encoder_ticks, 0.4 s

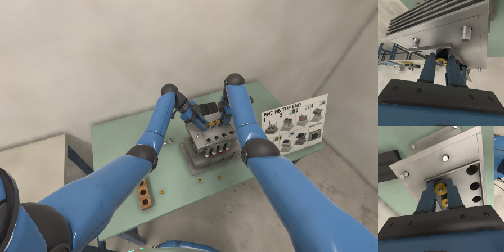R joints -13 52 44 1 -96 -97, 689 -66 253, 0 1 -100, -94 -34 0, 26. L joints -3 40 57 46 -99 -87, 635 31 260, -10 -70 -70, 99 -12 -2, 25. Torso joints 846. Base. Camera 102 12 925, 61 10 -79, 17 -99 0
1894,2644,2547,2058,952,950,26,2017,2502,2696,2569,922,1057,25,846,0,0,2048

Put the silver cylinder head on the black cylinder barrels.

1894,2644,2536,2059,953,954,38,2015,2503,2682,2562,932,1049,38,845,0,0,2048
